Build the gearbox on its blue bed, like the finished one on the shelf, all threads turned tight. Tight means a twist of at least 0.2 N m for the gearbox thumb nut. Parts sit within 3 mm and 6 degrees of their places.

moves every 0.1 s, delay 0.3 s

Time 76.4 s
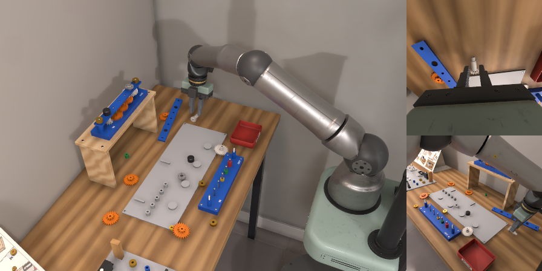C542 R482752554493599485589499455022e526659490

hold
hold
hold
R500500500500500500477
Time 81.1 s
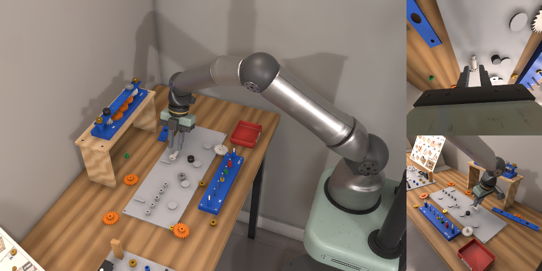C542 R465747503485592464592500460023e526645470

R502495507477500510500
R503495507478501510500
R503497505479501509500
R501501501484500506500
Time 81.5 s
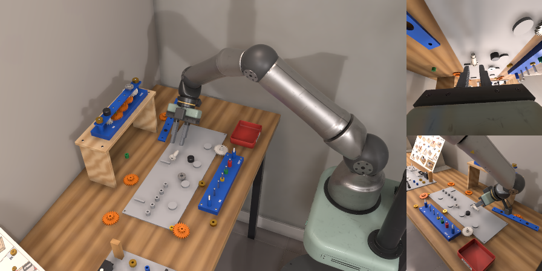C542 R466744506472570435592500460023e529653488

R498505497491500504500
R498504496496500502500
hold
hold
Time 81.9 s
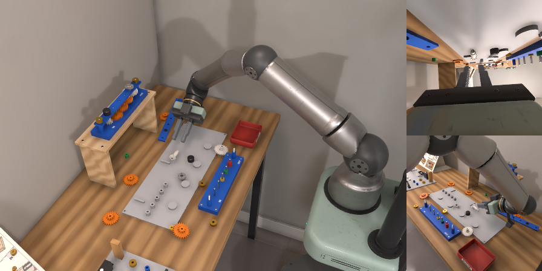C542 R467744508465548420592500460023e531660497

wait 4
R499503497
R498507494500499500500
R497509492
R496509492
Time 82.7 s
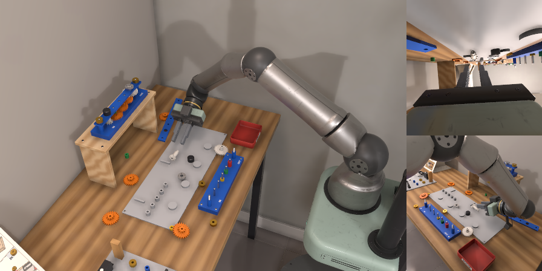C542 R466745507464545418592500460023e530662498

R496509492
R496510492
R497509492
R497509492
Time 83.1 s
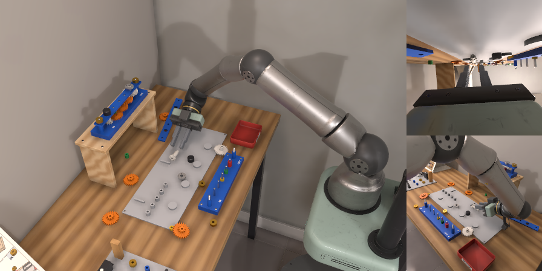C542 R465748504465545418592500461023e529663498

hold
hold
R500500500500500500477
hold
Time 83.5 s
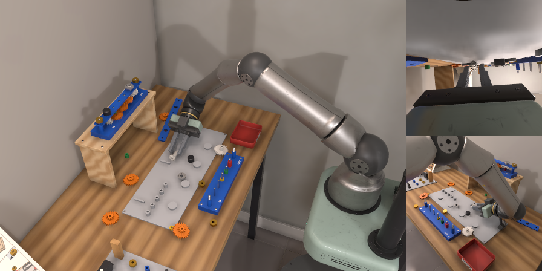C542 R464752500465545418592500461023e527665497

hold
hold
hold
hold
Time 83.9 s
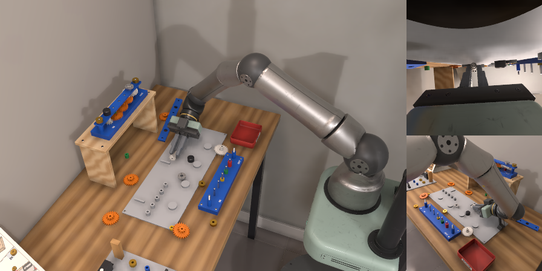C542 R463753500465545418592500461012e527666497

R501497501
R502493502501500500500
R508489498508499502500
R513488492517498505500e506461474
R516490483524496506500
R517494476527495506500
R518494473529494506500
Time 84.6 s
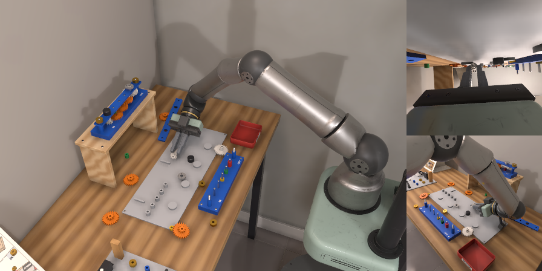C542 R465750500464548420592503461012e528661495

R518494474530493505500
R518495474529493503500
R518494474529492503500
R518493475530492502500
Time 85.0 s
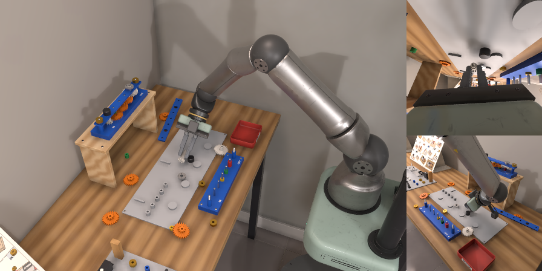C542 R472747490463572442593526473012e535639476

R518493474529492500500
R518493475529491499500
R517493477528491498500
R514493480523493498500e519492460
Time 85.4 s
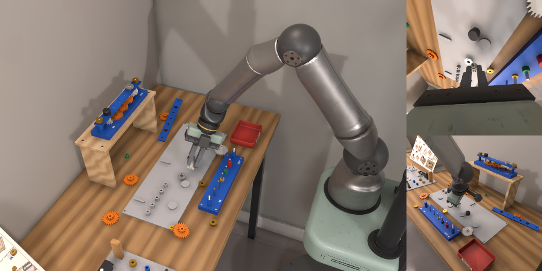C542 R480744479464590475593537499012e548622457

R510495483518495498500e514497462
R509496486516496498500e510502457
R509496486516495498500e510506450
R510495486517495497500e512510445
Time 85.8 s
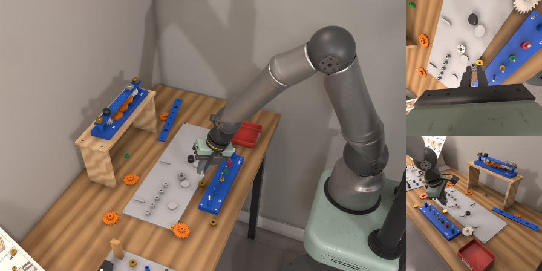C542 R488741468467594508592530525012e559615439

R510494485517495496500e514514443
R510495484517495496500e516518443
R510500484517495496500e515524443
R510505485517496496500e513531443
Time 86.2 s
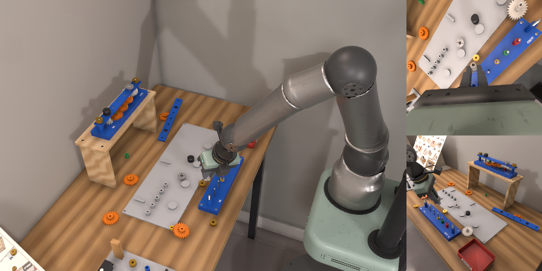C542 R493738461469590531590517540012e566619412

R507507490511497497500
R503507496504499499500
R500505500
hold
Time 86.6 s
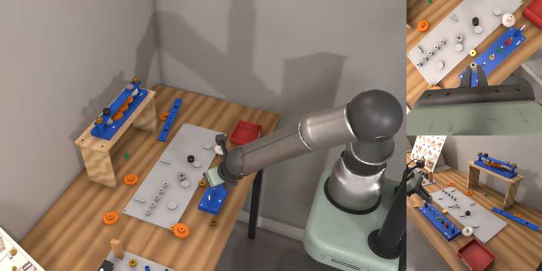C542 R497738455471583549588502548012e571628394

R500501500
hold
hold
hold
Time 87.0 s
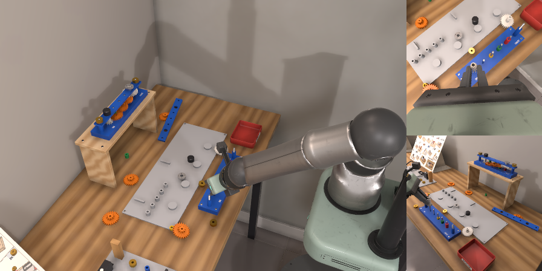C542 R498740454472581551587500549012e571631390

hold
R500500500499500500500
R500500500496500498500
R500500500494499497500
R500500500496498498500
R500501499499495499500
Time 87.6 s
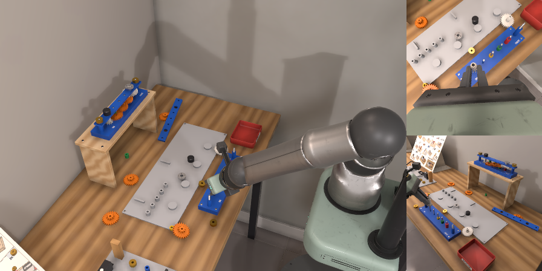C542 R498740454472582550587500549012e570629392

R500503500500490500500
R501503501500486500500
R501503500500485500500
R500504500500488500500
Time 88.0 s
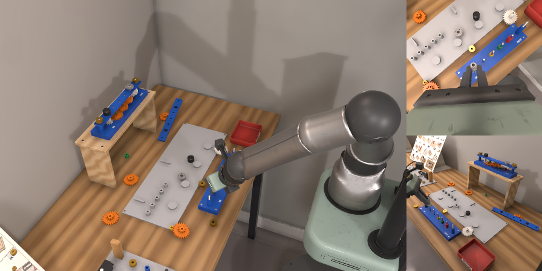C542 R498740454472585545585500552012e569626397

R500504500500493500500
R501505500
R500505500
R500505500
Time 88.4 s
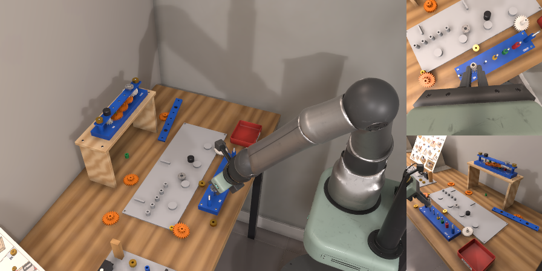C542 R498742454464585539573500569012e569623403

R500505500
R500506500
R500506500
R500504500
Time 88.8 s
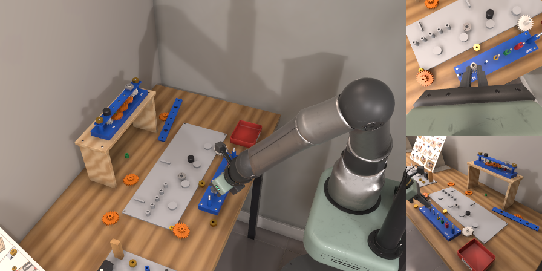C542 R498744454463585538571500570012e568623403

R500504500
R500505500
R500505500
R500505500
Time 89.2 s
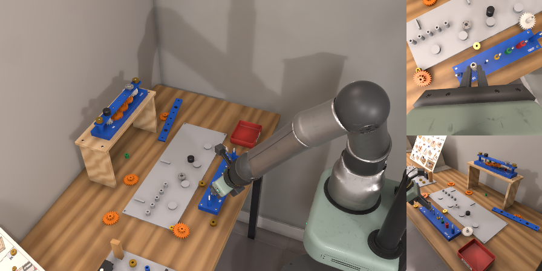C542 R498746454463585538571500570012e566624402

R500505500
R500504500
hold
R500501500500500500510
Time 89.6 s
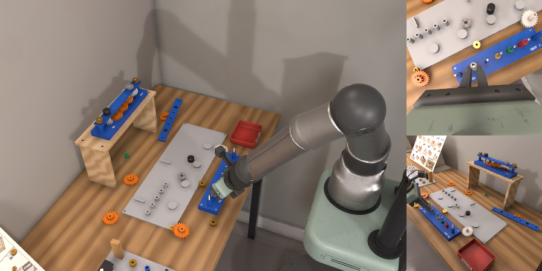C542 R498749454463585538571500570012e563626401

hold
hold
hold
R500500500
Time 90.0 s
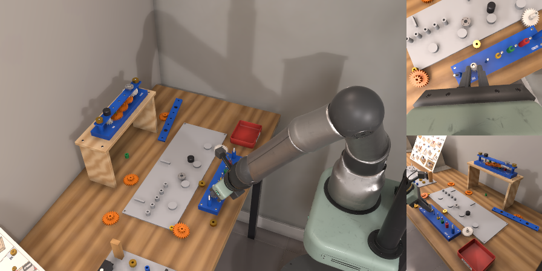C542 R498749454463585538571500570022e563627401

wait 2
R500493500
R500484500
R499472498499501500500
R495465494497502500500
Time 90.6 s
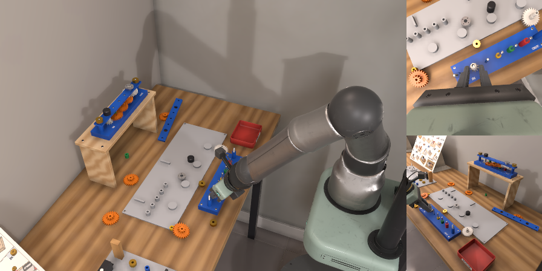C542 R498749454463585538571500570022e564626401

R485471480492505499500
R473483465487508498512
R466501457484510497500
R465515455483511497500
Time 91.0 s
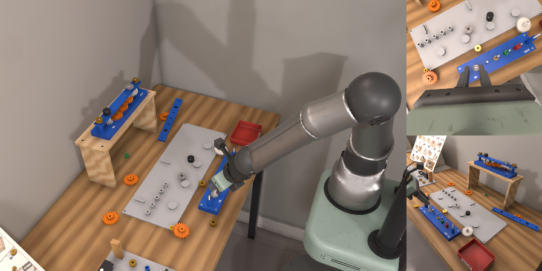C542 R497738453463586536572502569022e572620406

R467523457484510497500
R471525461486509497500
R479523474490506498500
R487520487494503499500
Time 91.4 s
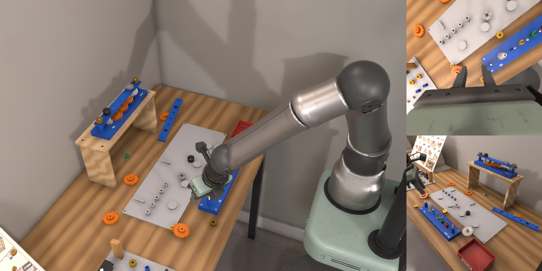C542 R483737436471593521582513556034e565620412

R495512495
hold
hold
hold
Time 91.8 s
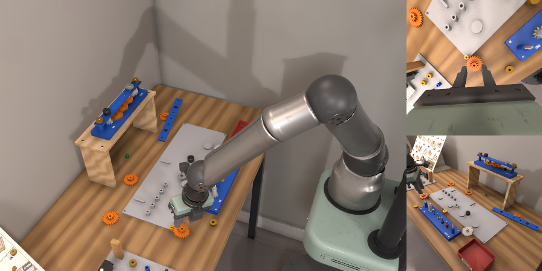C542 R474747424476596510587518545034e552627411

hold
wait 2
R499504501499500500500
R498508501
R498510501
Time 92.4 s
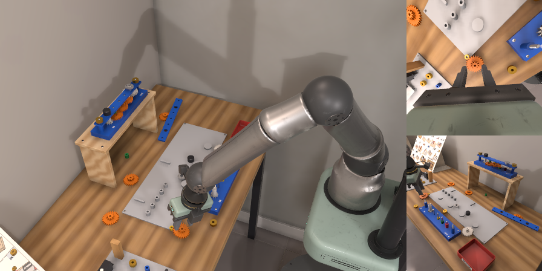C542 R473748423475596509587518545034e552627411

R499509500
R499509501
R498509501
hold
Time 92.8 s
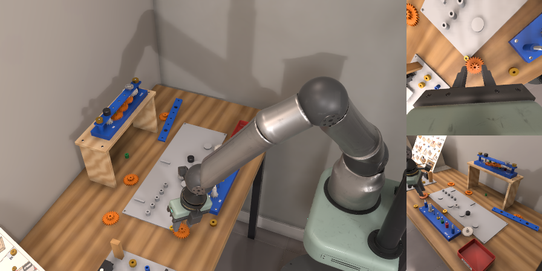C542 R473751424475597508587519545034e549628412

R500501500
R501500500499500500466
hold
hold
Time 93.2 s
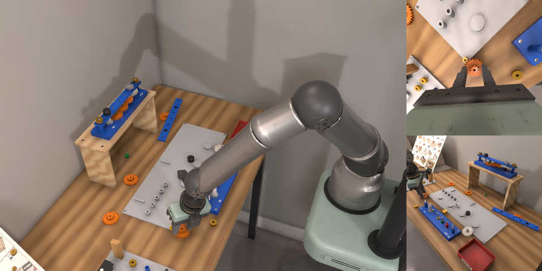C542 R472754424475597508587519545034e547630412

hold
hold
hold
R500497500
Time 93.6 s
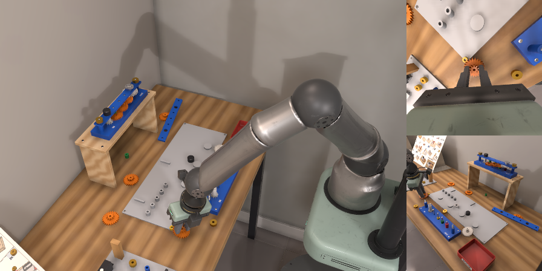C542 R472754424475597507587519545022e547630412

R501491500
R505478502
R511467506500501499500
R520465520499502496500
